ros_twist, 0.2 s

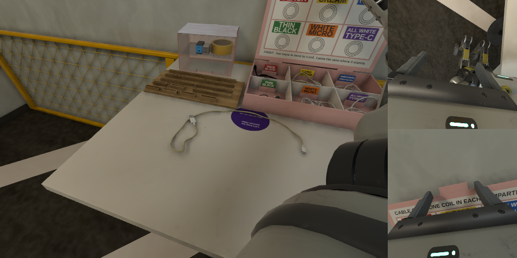R 385 -900 353, 52 -85 6, -86 -52 0, 95. L 233 330 411, 0 0 -100, 1 -100 0, 110. Base. Head -40 42. Camera 104 -54 363, 57 -48 -67, -64 -77 0

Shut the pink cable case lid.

right_twist: {linear: {x: 0.041, y: -0.075, z: 0.006}, angular: {x: 0.00, y: 0.00, z: 0.00}}
right_gripper: {position: 0.095}
left_twist: {linear: {x: 0.000, y: 0.000, z: 0.000}, angular: {x: 0.00, y: 0.00, z: 0.00}}
left_gripper: {position: 0.110}
cmd_vel: {linear: {x: 0.000, y: 0.000}, angular: {z: 0.00}}
head: {pan: 0.00, tilt: 0.00}
